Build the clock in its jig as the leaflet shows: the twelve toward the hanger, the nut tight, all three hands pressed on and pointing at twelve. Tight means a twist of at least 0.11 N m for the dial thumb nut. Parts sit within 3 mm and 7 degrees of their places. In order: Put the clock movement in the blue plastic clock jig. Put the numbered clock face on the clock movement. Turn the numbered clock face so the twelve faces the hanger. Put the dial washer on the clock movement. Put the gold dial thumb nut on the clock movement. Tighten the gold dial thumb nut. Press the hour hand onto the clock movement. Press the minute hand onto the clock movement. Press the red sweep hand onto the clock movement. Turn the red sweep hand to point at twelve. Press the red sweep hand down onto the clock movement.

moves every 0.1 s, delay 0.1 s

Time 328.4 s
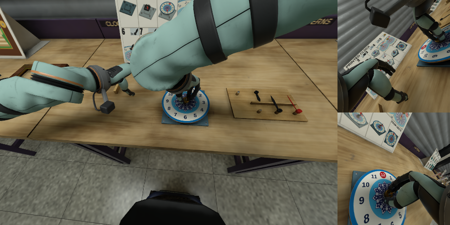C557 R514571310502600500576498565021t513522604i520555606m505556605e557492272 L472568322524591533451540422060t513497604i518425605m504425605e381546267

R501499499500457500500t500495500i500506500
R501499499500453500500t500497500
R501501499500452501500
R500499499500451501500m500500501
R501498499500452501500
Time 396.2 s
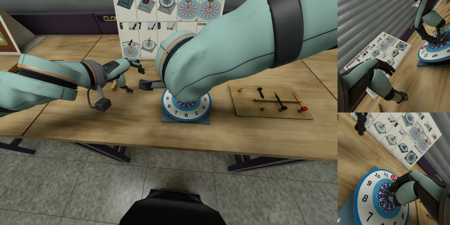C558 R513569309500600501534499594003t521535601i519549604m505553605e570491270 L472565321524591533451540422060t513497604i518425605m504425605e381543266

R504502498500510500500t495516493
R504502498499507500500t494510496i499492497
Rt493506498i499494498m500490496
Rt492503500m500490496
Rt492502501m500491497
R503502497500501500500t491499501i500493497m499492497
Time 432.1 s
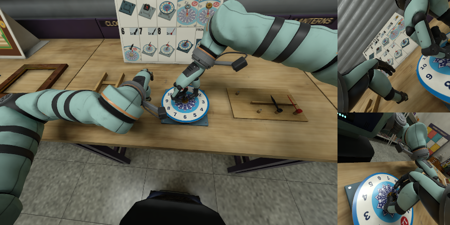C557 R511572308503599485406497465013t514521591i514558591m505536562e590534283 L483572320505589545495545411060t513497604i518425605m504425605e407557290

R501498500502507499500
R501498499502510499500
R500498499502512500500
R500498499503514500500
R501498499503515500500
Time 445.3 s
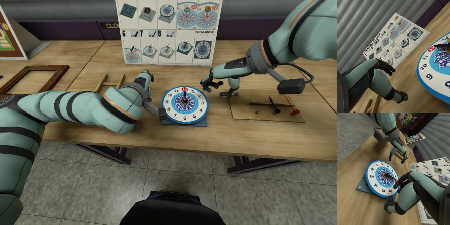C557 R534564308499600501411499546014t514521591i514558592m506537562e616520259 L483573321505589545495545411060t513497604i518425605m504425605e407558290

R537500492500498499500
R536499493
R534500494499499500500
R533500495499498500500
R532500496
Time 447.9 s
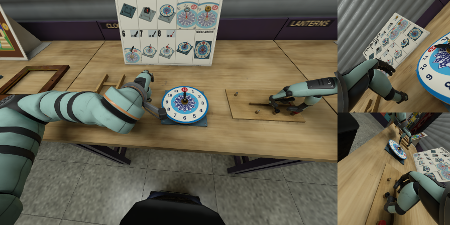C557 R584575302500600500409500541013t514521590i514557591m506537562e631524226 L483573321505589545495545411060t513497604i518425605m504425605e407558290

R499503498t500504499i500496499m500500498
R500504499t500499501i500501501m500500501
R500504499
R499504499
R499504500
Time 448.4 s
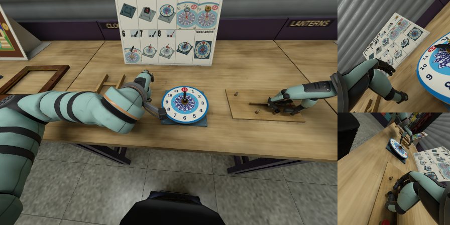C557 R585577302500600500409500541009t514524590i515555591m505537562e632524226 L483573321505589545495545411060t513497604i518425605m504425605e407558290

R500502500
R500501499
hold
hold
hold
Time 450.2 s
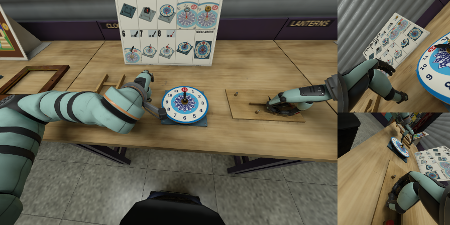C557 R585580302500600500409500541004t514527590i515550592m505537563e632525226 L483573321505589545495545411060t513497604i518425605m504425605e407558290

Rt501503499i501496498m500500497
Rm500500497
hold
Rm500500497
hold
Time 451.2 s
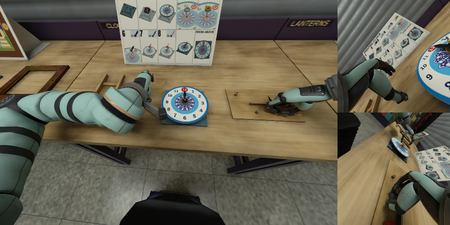C557 R584580302500600500409500541003t515528590i516549591m506537554e632525226 L483573321505589545495545411060t513497604i518425605m504425605e407558290

R500496498
R500493498
R500491498
R500490499
R499490499
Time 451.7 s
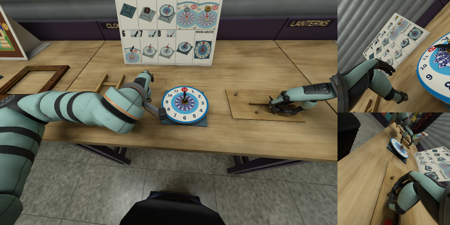C557 R585578301500600500409500541002t514528590i516549591m506537554e632524225 L483573321505589545495545411060t513497604i518425605m504425605e407558290

R498490499
R496489499
R491487499
R486486500
R479485503
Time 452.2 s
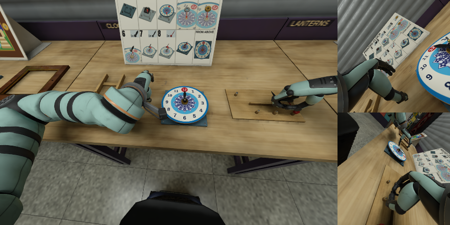C557 R582572301500600501409500541002t514528590i516549591m506537554e631524226 L483573321505589545495545411060t513497604i518425605m504425605e407558290

R472485504
R468488504
R466492502500500501500
R466493502
R467494503
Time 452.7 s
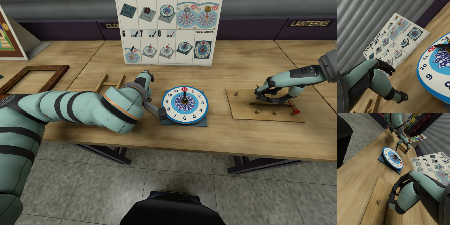C557 R567567304500600500409500541002t514528590i516549591m506537554e630524234 L483573321505589545495545411060t513497604i518425605m504425605e407558290

R468494504500501500500e491499524
R468494504
R468494504
R468494504
R466497504501501501500
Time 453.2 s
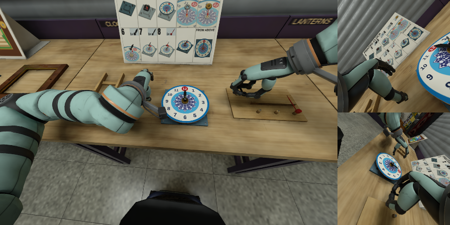C557 R549563306500600500409500542002t514528590i516549591m506537554e625523245 L483572321505589545495545411060t513497604i518425605m504425605e407557290

R464498504
R465499505500501500500
R467499505
R467499503
R467498502501501501500
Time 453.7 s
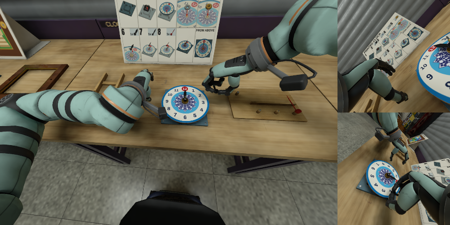C557 R531563309500600500410500543002t514528590i516549591m506537554e616522260 L483572321505589545495545411060t513497604i518425605m504425605e407557290

R467498503
R468498504e475496521
R472500504
R479501502
R487505500
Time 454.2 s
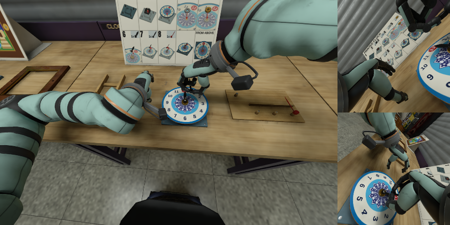C557 R514565312500600500410500544002t514528590i516549591m506537554e604521272 L483574322505589545495545411060t513497604i518425605m504425605e407558290

R494506500 L501498499
R499505499
R500504498
R501504498
R501503498
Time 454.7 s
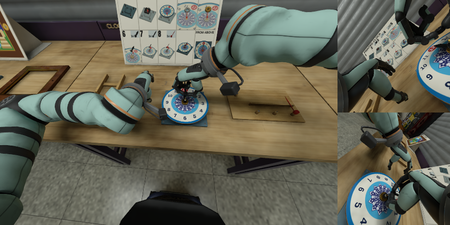C557 R511568312499600500410499544002t514528590i516549591m506537554e601523274 L483573321505589545495545411060t513497604i518425605m504425605e407558290

R500502499
R500501499
hold
hold
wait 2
Rt501503499i500497500
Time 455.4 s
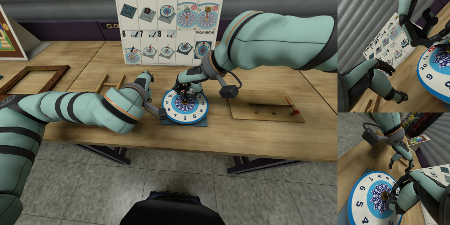C557 R512569312499600500410499544002t514528590i516549591m506537554e602524274 L483573321505589545495545411060t513497604i518425605m504425605e407558290

R501499498
hold
hold
R500498499
Rm500500501
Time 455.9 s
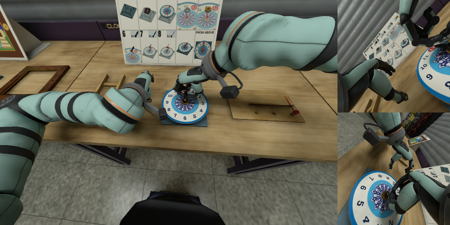C557 R512569311499600500410499544002t515528590i515549592m506537554e602524274 L483573321505589545495545411060t513497604i518425605m504425605e407558290

Rt500502499m500500502
hold
R499499498501499500500t500502500m500500502
R499499499503499501500i500498499m500500502
R500498499503499502500
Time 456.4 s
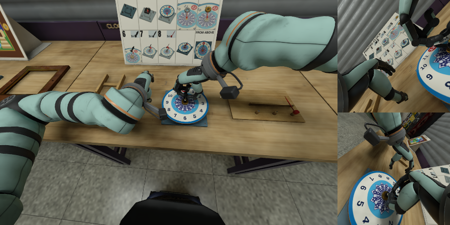C557 R512569311499600501410498543003t515528590i515549592m506537556e602524274 L483573321505589545495545411060t513497604i518425605m504425605e407558290

R500498499504499503500t500502499
R500499499504498503500t500501499m500500502
R500499499504498502500
R499499499503499502500t500501500
R499499498502499502500t500502500
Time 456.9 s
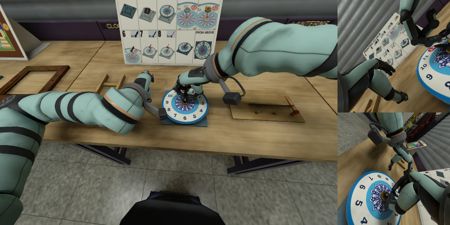C557 R511569312494599508409491541003t515527590i515549592m506537559e604525273 L483573321505589545495545411060t513497604i518425605m504425605e407558290

hold
R500499499501500501500t500502499
hold
hold
hold
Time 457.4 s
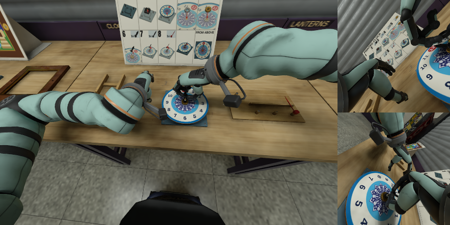C557 R511570312492599510409489540003t515527590i515549592m506537559e605526272 L483573321505589545495545411060t513497604i518425605m504425605e407558290

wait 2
R500499498m500500499
R499500498
hold
R500500499
hold
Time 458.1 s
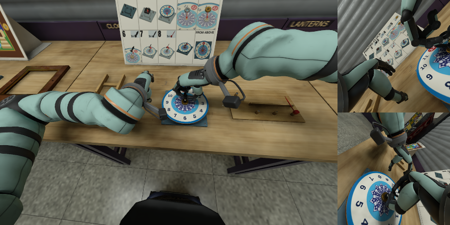C557 R511570311492599510409489540003t515527590i515549592m506537558e605527272 L483573321505589545495545411060t513497604i518425605m504425605e407558290

R499499498
hold
hold
R500499499
hold
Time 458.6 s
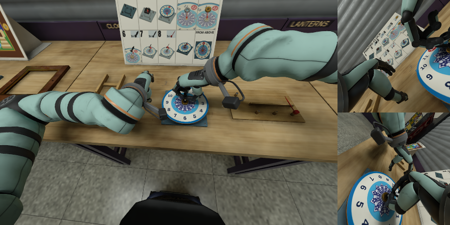C557 R511570311492599510409489540003t515527590i515549592m506537558e605527272 L483573321505589545495545411060t513497604i518425605m504425605e407558290

hold
hold
R501499500
hold
R500500499
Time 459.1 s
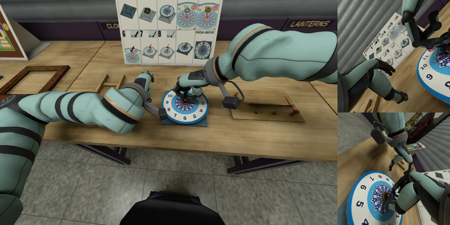C557 R511570311492599510409489540003t515527590i515549592m506537558e605527272 L483573321505589545495545411060t513497604i518425605m504425605e407558290

R500500499
R500500499
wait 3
R500499499
hold
R500500499
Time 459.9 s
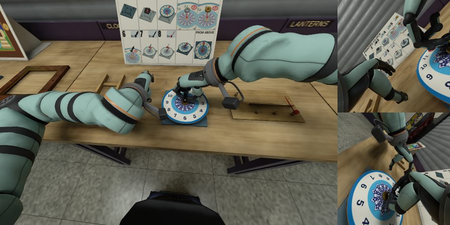C557 R511571312492599510409489540003t515527590i515549592m506537558e605527272 L483573321505589545495545411060t513497604i518425605m504425605e407558290

R500500499
R500500499
R500500499
R500500499
R501500500
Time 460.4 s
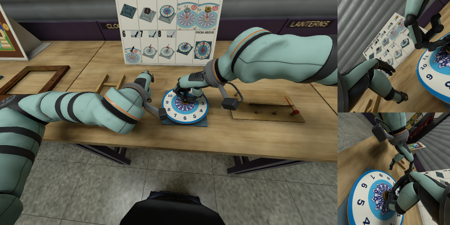C557 R511572312492599510409489540003t515527590i515549592m506537558e605528273 L483573321505589545495545411060t513497604i518425605m504425605e407558290

Ri501497499
R500498499
hold
hold
R500499499t500501500
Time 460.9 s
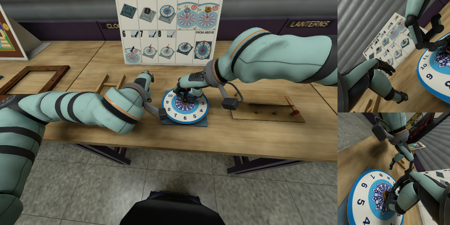C557 R511572312492599510409489540003t515527590i516548592m506537558e605528273 L483573321505589545495545411060t513497604i518425605m504425605e407558290

Ri500498499m500500501
R500499498
R499499498
Rt500501500m500500501
R500499499i500499499
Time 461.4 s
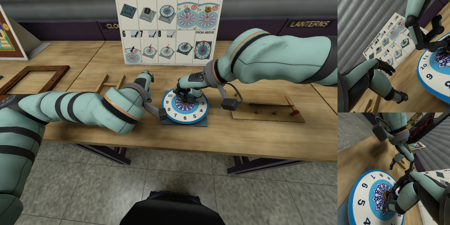C557 R511572312492599510409489540003t515527590i516548592m506537559e605528273 L483573321505589545495545411060t513497604i518425605m504425605e407558290

Rm500500501
Rm500500501
Ri500498499
Rt500502499
Rt500503499m500500499
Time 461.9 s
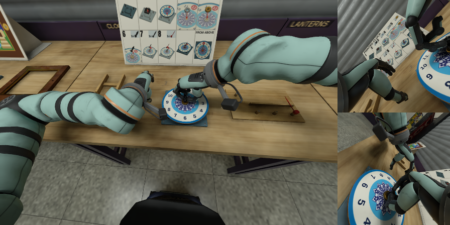C557 R511572312492599510409489540003t515527591i515548592m506537560e605528273 L483573321505589545495545411060t513497604i518425605m504425605e407558290

hold
Ri500497499m500500498
R500499499500501498500
R500500498500502497500
R500500498500502497500t500502499
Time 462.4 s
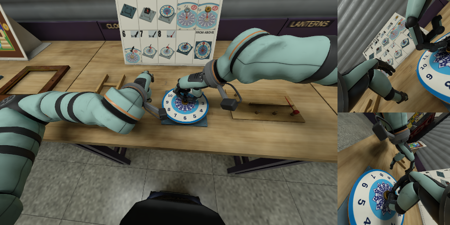C557 R511572312494599510409490541003t514527590i515548592m506537558e605528273 L483573321505589545495545411060t513497604i518425605m504425605e407558290

R500500499500502497500i500498499
R500499499500502497500t500501499m500500501
R500499498500501497500t500501500
R500499498500501498500
Rm500500501
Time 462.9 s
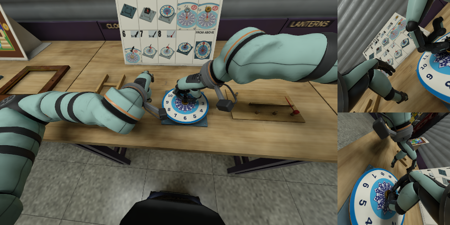C557 R512573311500600510410495544003t514527590i515548592m506537559e603526274 L483573321505589545495545411060t513497604i518425605m504425605e407558290

Ri500499499
Rm500500501
hold
R500498499500502500500t501502499i501498499
R500498499500503500500i501497499
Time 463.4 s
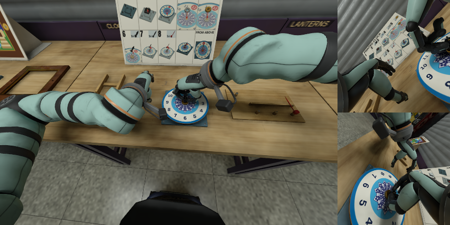C557 R512573311500600510411496544003t514527591i515549592m506536560e603525274 L483573321505589545495545411060t513497604i518425605m504425605e407558290

R500499499500504500500t501503499m500500499
R500499500500504500500i500497499m500500498
hold
R499499499500501500500t500502499
hold
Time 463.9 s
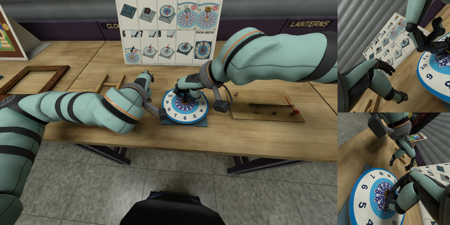C557 R512573312500600510413496550003t515527590i515548592m506537558e602525274 L483573321505589545495545411060t513497604i518425605m504425605e407558290

Ri500498499
R500499499t500502499
Rt500501499m500500501
hold
R500499499500498500500i500499500
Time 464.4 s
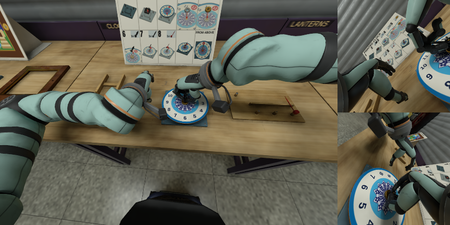C557 R511573312501600510413496550003t515527590i515548592m506536559e602525274 L483573321505589545495545411060t513497604i518425605m504425605e407558290

R500499499500497500500
R500499499500496500500t500503499i500498499
R499499499500496500500t500502500
R499500499
R500500498
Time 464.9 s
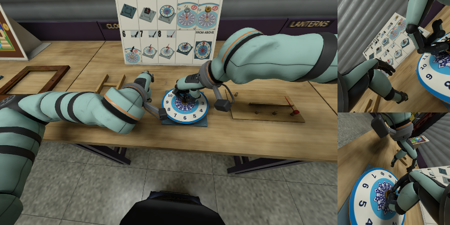C557 R511574312500600509411496545003t514527590i515548592m506536559e602526274 L483573321505589545495545411060t513497604i518425605m504425605e407558290

hold
Rt500503499
hold
Rt501502499
Rm500500499
hold
hold
hold
R500498499
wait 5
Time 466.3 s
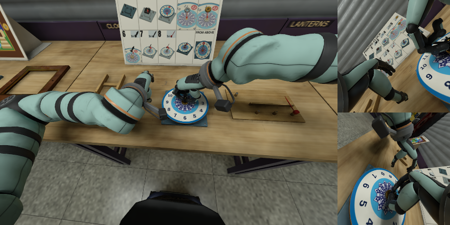C557 R511574312500600509411496545002t515527590i515548592m506536558e602526274 L483573321505589545495545411060t513497604i518425605m504425605e407558290

R500498499
R500497499
R500497499
R500497499
R500497499
Rt500502500
hold
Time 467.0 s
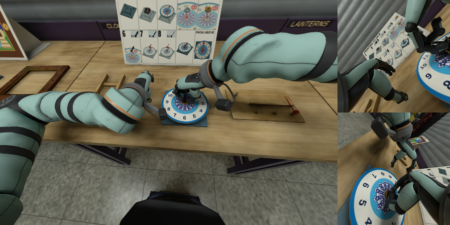C557 R511573312500600509411496545003t515527590i515548592m506536558e602525274 L483573321505589545495545411060t513497604i518425605m504425605e407558290

Rm500500501
Rt500501499i500499499
Ri500499500m499500500
Rt500499500i500501500m500500499
R500498499t500499500i500501500
R500497499t500498500i500502500
R500495499t500497500i500503499
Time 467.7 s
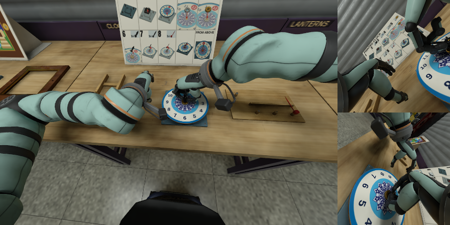C557 R511573312500600509411496545004t515526591i515549592m506536558e602525274 L483573321505589545495545411060t513497604i518425605m504425605e407558290

R500493499t500494500i499507499m500500501
R499490499i499507500m500500503
R499488499t500498500i499505500
R499487499m500500503
R500487499
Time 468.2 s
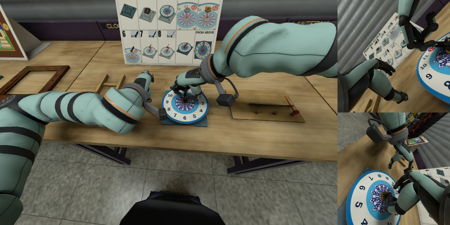C557 R511569312500600509411496545014t514520591i514557592m506536560e602523274 L483573321505589545495545411060t513497604i518425605m504425605e407558290

R500491499
hold
hold
hold
R504495498
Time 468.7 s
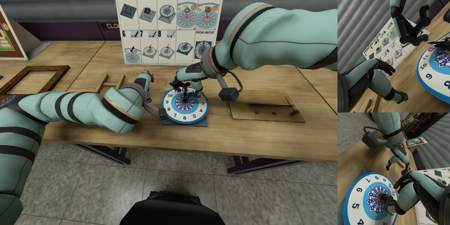C557 R511566312500600509411496545013t514521591i514558592m506536562e602522273 L483573321505589545495545411060t513497604i518425605m504425605e407558290

R509492497
R515491496
R522493495
R530495495e522500480
R536497495 Le500501500
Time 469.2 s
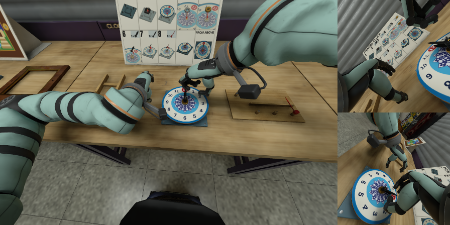C557 R519563311500600510411495545013t514521591i514558592m506536562e607521269 L483574322505589545495545411060t513497604i518425605m504425605e407558290

R539499494
R539502495498499500500
R539499495498499500500
R538499493e517500472
R538498492498499499500
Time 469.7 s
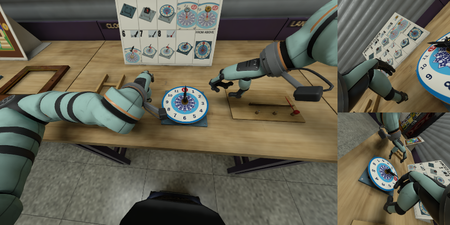C557 R540563308499600508410496544013t514521591i514558592m506536562e621523254 L483573321505589545495545411060t513497604i518425605m504425605e407558290

R538498492497499499500
R538501493
R537503493498499500500
R538502493498499500500
R538500493498499499500
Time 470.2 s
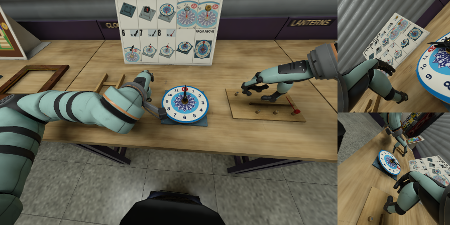C557 R561564304499600505410497542013t514521591i514558592m506536562e628523237 L483573321505589545495545411060t513497604i518425605m504425605e407558290

R538501494498500499500
R537502494497500499500
R536503495
R535503497498499500500
R535505497
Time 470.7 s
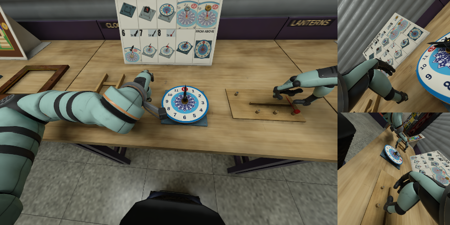C557 R582566301499600502409499542013t514521591i514558592m506536562e631523226 L483573321505589545495545411060t513497604i518425605m504425605e407558290

R534508497
R528511497
R520512497
R512511498
R505509499500500499500
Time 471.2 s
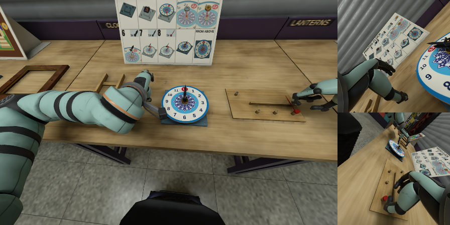C557 R597572300499600501409498541013t514521591i514558592m506536562e632523221 L483573321505589545495545411060t513497604i518425605m504425605e407558290

R501505499
hold
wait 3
R498498499
hold
hold
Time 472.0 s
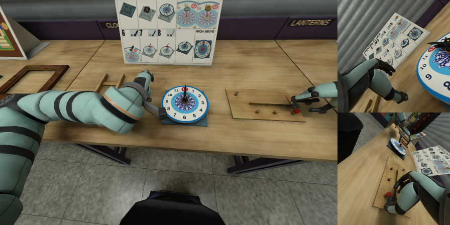C557 R598574300499600500409499541013t514521591i514558592m506536562e632523221 L483573321505589545495545411060t513497604i518425605m504425605e407558290

hold
Rt500501500i500499500
R499499499t500504499i501496499m499500499
R499501499t500501500i500499500m499500500
R500503499t500503499i500497499m500500499
R500503500t500500501i500500501m500500501
R500503500
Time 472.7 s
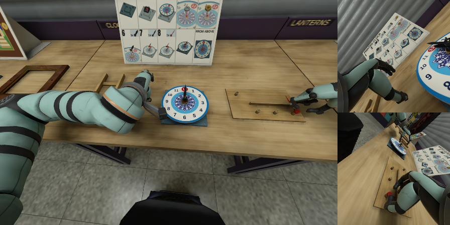C557 R598575300499600500409499541009t515524590i515555591m505536561e632523221 L483573321505589545495545411060t513497604i518425605m504425605e407558290

R500504499t500499500i500501500
R499505498
R499504498
R499502499
R499501500
